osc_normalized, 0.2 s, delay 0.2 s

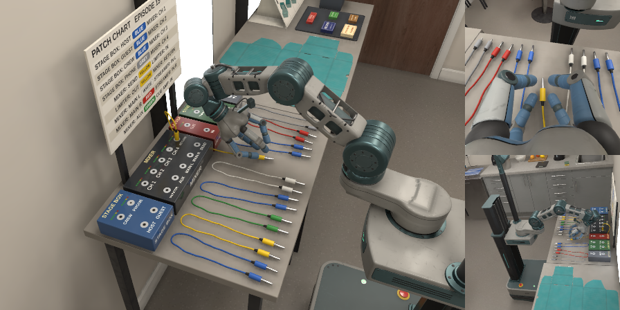R 527 -80 901, -73 -14 -67, 34 78 -53, 37, tips 0 -28 157, 28 0 158, 0 28 158, -27 0 158. Base. Camera 286 845 1758, 24 -69 -68, -94 -35 2

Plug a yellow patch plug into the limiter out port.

[0.000, 0.001, -0.026, 0.000, 0.000, 0.000, 0.54, 0.000, 0.000, 0.000, 0.000, 0.000, 0.000, 0.000, 0.000, 0.000, 0.000, 0.000, 0.000, 0.000, 0.000, 0.000]
